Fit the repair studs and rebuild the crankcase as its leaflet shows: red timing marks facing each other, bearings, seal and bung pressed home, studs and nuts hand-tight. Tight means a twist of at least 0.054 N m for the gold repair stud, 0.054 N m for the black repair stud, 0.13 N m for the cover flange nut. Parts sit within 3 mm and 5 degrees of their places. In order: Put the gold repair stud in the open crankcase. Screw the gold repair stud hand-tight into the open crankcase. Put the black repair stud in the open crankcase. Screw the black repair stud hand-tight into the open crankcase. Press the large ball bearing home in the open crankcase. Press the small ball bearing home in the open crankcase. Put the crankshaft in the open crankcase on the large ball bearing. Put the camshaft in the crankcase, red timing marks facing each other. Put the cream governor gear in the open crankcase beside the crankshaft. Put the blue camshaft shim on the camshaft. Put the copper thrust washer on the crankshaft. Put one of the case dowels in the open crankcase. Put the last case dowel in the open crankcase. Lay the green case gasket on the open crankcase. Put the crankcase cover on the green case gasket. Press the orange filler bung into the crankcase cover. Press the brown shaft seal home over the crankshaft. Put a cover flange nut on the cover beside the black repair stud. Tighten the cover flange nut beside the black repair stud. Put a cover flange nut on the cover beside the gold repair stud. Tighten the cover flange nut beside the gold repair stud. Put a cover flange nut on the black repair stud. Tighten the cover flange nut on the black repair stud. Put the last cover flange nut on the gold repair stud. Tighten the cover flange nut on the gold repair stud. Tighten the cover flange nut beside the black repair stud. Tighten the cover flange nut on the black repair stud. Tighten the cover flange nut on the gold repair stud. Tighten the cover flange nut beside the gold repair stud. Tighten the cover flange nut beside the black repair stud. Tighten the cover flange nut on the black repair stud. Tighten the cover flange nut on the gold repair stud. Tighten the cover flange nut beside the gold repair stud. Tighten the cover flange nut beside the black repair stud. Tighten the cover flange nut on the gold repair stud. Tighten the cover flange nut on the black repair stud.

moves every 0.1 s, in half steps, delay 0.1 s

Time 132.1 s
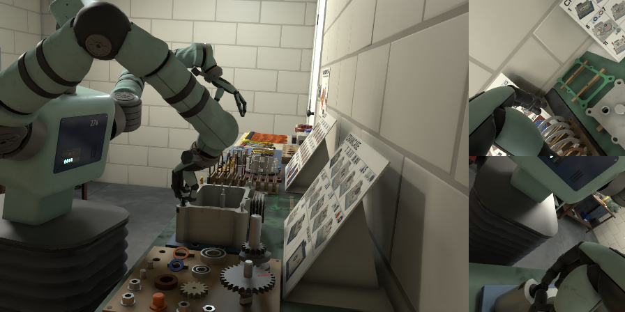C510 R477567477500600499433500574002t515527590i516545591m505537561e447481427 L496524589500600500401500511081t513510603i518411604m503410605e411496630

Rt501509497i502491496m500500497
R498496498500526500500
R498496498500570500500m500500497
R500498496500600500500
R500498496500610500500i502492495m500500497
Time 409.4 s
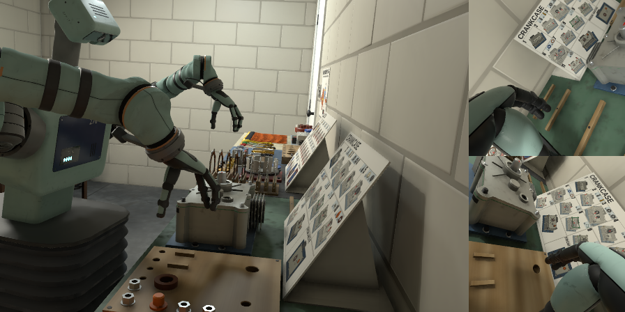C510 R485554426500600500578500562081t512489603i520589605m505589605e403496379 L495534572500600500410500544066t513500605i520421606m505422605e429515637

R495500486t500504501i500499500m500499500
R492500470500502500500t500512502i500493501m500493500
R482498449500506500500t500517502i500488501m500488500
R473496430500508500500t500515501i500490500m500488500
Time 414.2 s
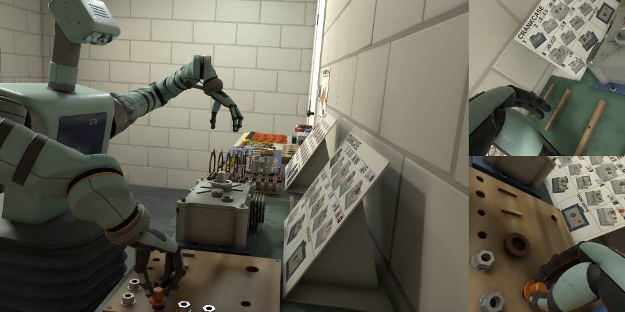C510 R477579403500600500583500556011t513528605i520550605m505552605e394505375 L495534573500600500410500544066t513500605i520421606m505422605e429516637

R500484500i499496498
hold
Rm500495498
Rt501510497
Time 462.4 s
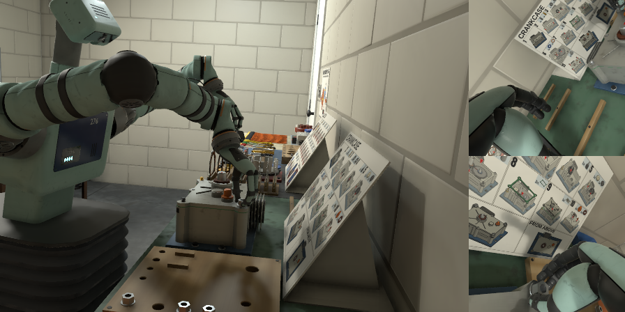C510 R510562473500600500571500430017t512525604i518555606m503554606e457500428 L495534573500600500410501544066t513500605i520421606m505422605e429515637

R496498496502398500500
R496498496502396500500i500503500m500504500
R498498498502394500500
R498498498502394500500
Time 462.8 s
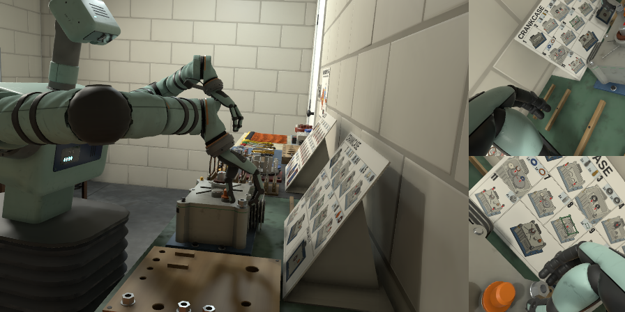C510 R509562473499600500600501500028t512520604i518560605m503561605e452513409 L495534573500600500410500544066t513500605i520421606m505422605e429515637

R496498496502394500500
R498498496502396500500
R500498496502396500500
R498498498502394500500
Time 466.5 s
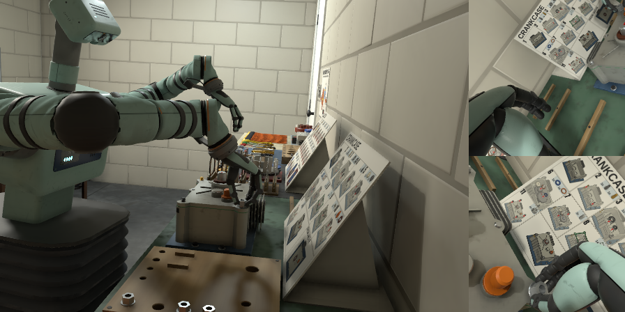C510 R510562473498600501600502509011t511526604i517550606m503550606e449515404 L495534573500600500410500544066t513500605i520421606m505422605e429515637

R498498500498614500500
R498498500498614500500t505512497
R496498500498614498500
R496498500498614498500
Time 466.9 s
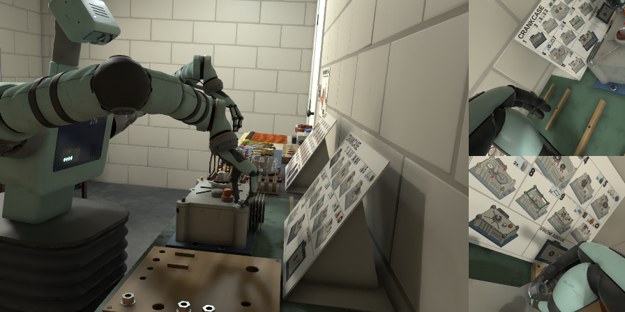C510 R510562473499600501572501430011t512526604i517550606m503550606e456502422 L495534573500600500410500544066t513500605i520421606m505422605e429515637

R498498502498588500500e503460604
R498496502498542500500
hold
hold
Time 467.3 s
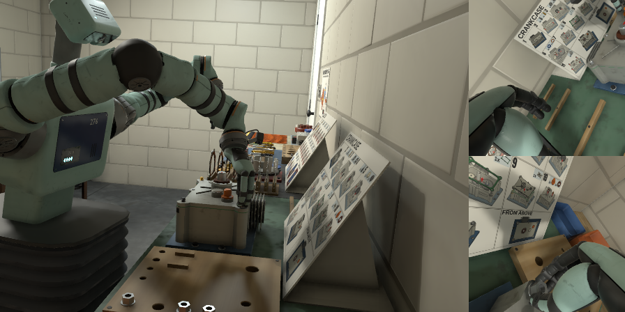C510 R510562473500600500528500404011t512527604i517551606m503550606e457493441 L495534573500600500410500544066t513500605i520421606m505422605e429516637

hold
R498498502500498498500t502506498i500494498m500497499
Rt500501500i500499500m500501500e498496506
R498498500500496500500t500499500i500501500
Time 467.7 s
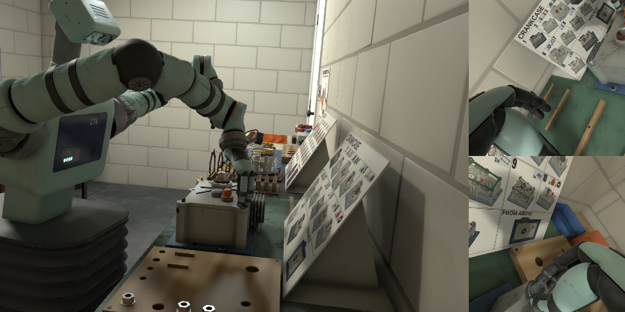C510 R510562473501600500529500404011t512526604i518551606m503550606e457493442 L495534573500600500410500544066t513500605i520421606m505422605e429516637

R498496500500486500500t500498500i500502500m500502500e496490498
R498496500500452500500t500498500i500502500m500503500
R496498500500416502500t500497500i500502500m500503500
R494498498502396502500t501492500i499509498m501509499e492542388
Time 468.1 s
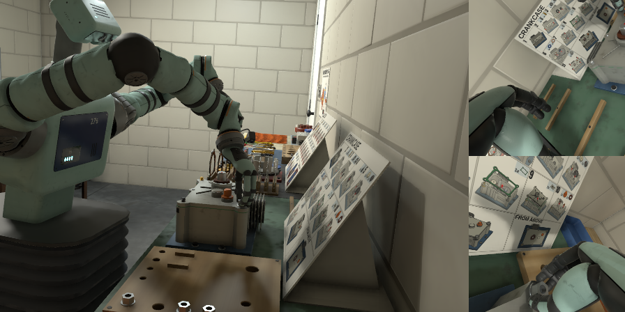C510 R510562473500600500553500415017t512524604i518554607m502553606e456491439 L495534573500600500410501544066t513500605i520421606m505422605e429515637

R494498498502390500500t501494500m501509499
R496498498502388500500t501497500i500506498m501506499
R496496498502386500500i501501500m500501500
R496498496502386500500
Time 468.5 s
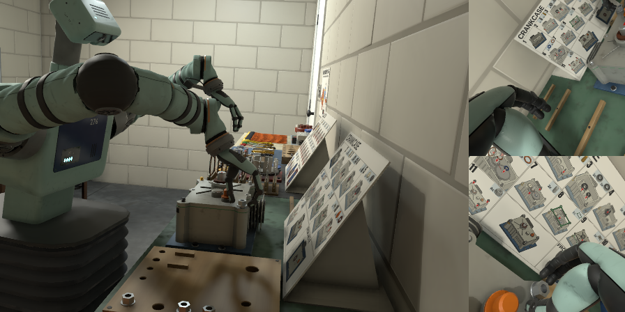C510 R509562473499600500599501484030t513519604i517562605m503562605e453502415 L495534573500600500410500544066t513500605i520421606m505422605e429516637

R498498496502388500500i500498500
R498498496502388500500m500499500
R500498494504388502500i500499500
R502498496504388502500
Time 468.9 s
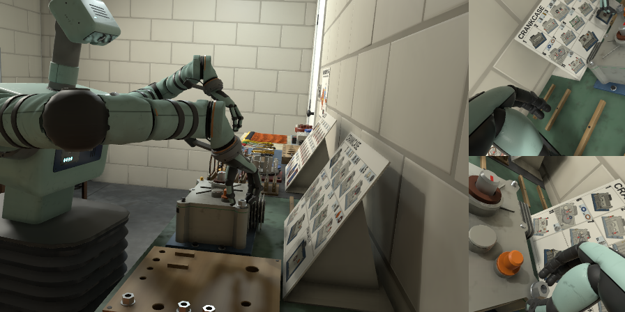C510 R509562473499600498576502565028t513519604i518560605m503560605e446514401 L495534573500600500410501544066t513500605i520421606m505422605e429516637

R500498498504386502500
R498498500502386502500
R498498500502386502500
R496496500502386502500
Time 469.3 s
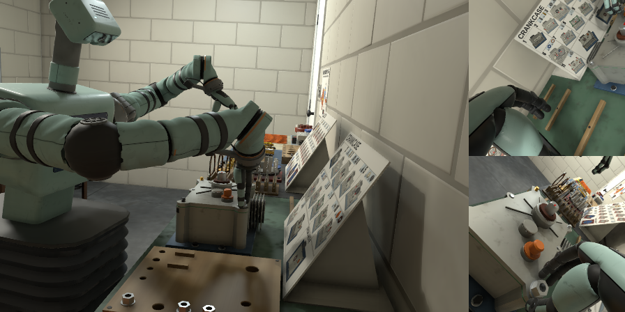C510 R510562472500600499500501600028t513519604i518560605m503560605e451526406 L495534573500600500410500544066t513500605i520421606m505422605e429516637

R496494502500394502500e548506613
R496496502500436502500
R496498500498478500500
hold
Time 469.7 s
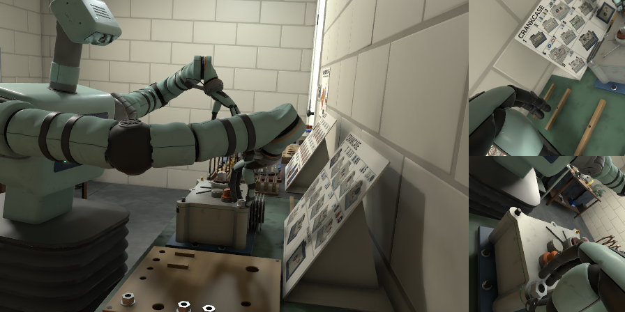C510 R510562472499600500442499582028t513519604i518560605m503560605e460527425 L495534573500600500410500544066t513500605i520421606m505422605e429516637

hold
hold
hold
Rt500505500i500495500m500495500
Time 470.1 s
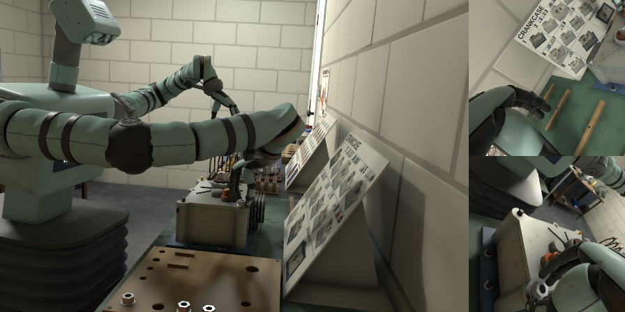C510 R510562472500600499442501581028t513519604i518560605m503560605e460527425 L495534573500600500410500544066t513500605i520421606m505422605e429516637

hold
Rt500505500i500495500m500495500
Rt500504500i500495500m500495500
Rt500504500i500495500m500495500
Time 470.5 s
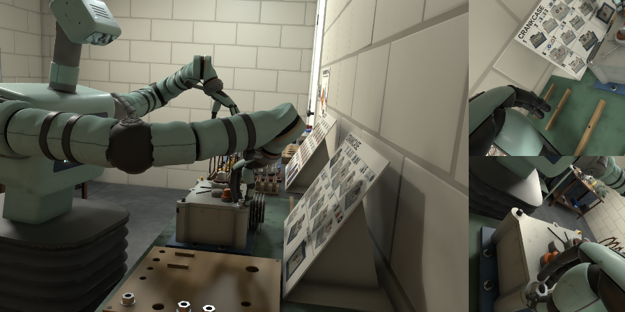C510 R510562472500600499442501581018t513524605i518555605m503555605e460527425 L495534573500600500410500544066t513500605i520421606m505422605e429516637

Rt500504500i500495500m500495500
Ri499500500m500499500
Rt500504499i500497499m500499499
Rt501509497i499494498m500498498
Rt501512496i500491497m501496498
R496498500500526500500
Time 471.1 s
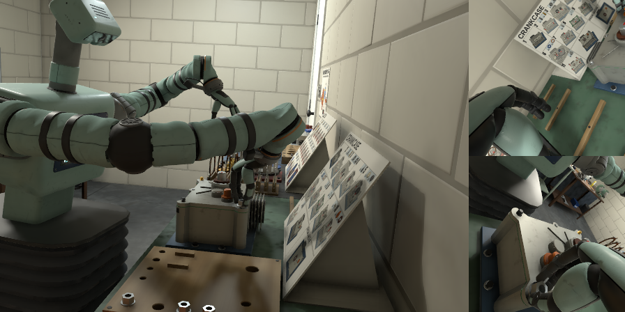C510 R510562472500600499442501581013t513527604i518552606m503552605e460527425 L495534573500600500410500544066t513500605i520421606m505422605e429516637

R496498500500574500500t501511496i499491497m500494498
R496498498500606500500t501512496
R496498498502614498500
R498498500502616498500m501495498e455500427
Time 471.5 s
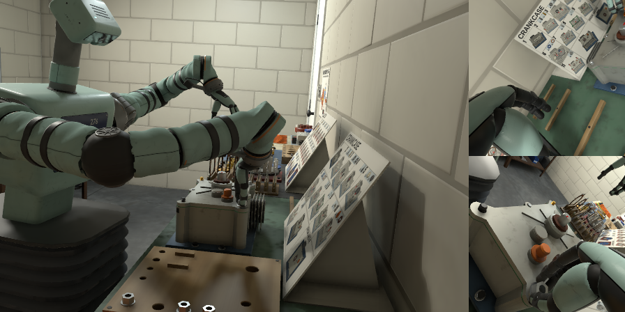C510 R509562472499600498497502600012t513527604i517551605m503552605e455530413 L495534573500600500410500544066t513500605i520421606m505422605e429516637

R498496500502616500500
R498498500502616500500
R496498500500616498500
R496496498500616498500
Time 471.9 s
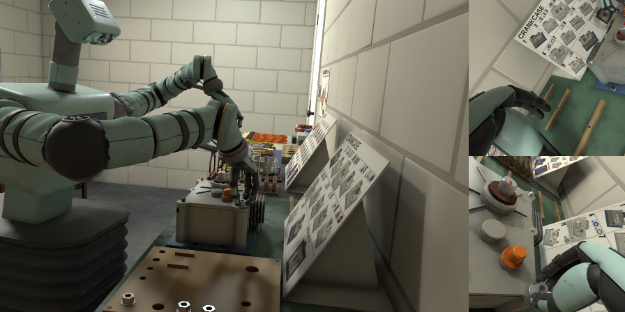C510 R509562473498600499576502565012t512527604i517551605m504552605e447525400 L495534573500600500410500544066t513500605i520421606m505422605e429516637

R498496498502616498500
R498498498500616498500
R498498498498618500500
R498498498498616500500
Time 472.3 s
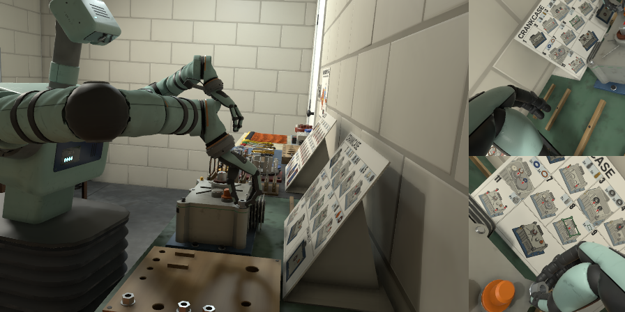C510 R510562473499600501598501482012t513528604i517551605m504552605e451512408 L495534573500600500410500544066t513500605i520421606m505422605e429515637

R498498498498616498500
R498498496496616500500
R496498496496616502500e507440636
R496496498498590500500e494442623
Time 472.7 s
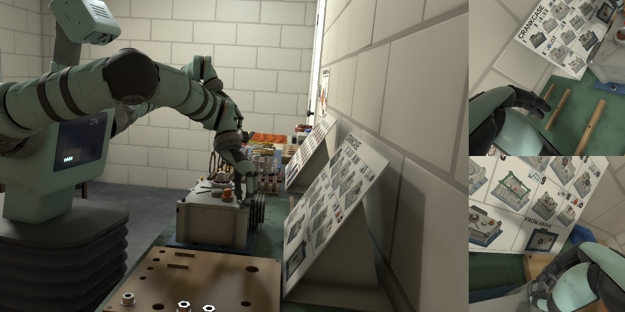C510 R510563473499600501548501412011t514528604i517551605m504552605e457498430 L495534573500600500410500544066t513500605i520421606m505422605e429515637

R498494498498542498500t498511497
R496494498498512498500
Rt499509498i500493498
R496496498t499510497
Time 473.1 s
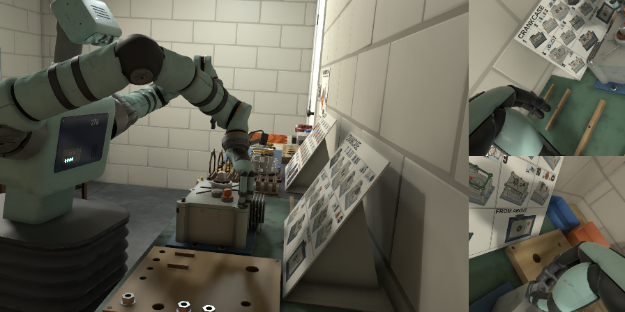C510 R510562473500600500519500402011t513528604i517551605m504552605e457491446 L495534573500600500410500544066t513500605i520421606m505422605e429516637

Rt499511496i500493498
hold
Rm500494498
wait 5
R496496498500498500500t499508498i500495498m500496498
R496496500500496500500t500502500i500499500m500499500e499496508
